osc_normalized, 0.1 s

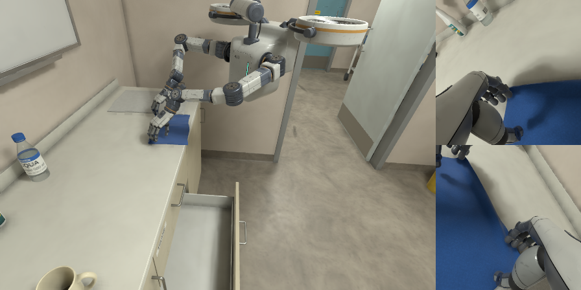R 430 -261 932, 1 0 -100, 100 -7 1, 51, tips 15 14 124, 21 80 125, 4 80 125, -12 80 122, -27 82 110. L 563 -71 931, 2 -1 -100, -100 9 -2, 51, tips 15 -14 124, 21 -80 125, 4 -80 125, -12 -81 121, -28 -83 109. Camera 987 816 1570, -55 -60 -59, -75 66 4

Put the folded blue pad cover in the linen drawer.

[0.004, -0.001, -0.029, 0.000, 0.000, 0.000, -0.06, 0.000, 0.000, 0.000, 0.000, 0.000, 0.000, 0.000, 0.000, 0.000, 0.000, 0.000, 0.000, 0.000, 0.000, 0.000, 0.000, 0.000, -0.032, 0.000, 0.000, 0.000, -0.06, 0.000, 0.000, 0.000, 0.000, 0.000, 0.000, 0.000, 0.000, 0.000, 0.000, 0.000, 0.000, 0.000, 0.000, 0.000]
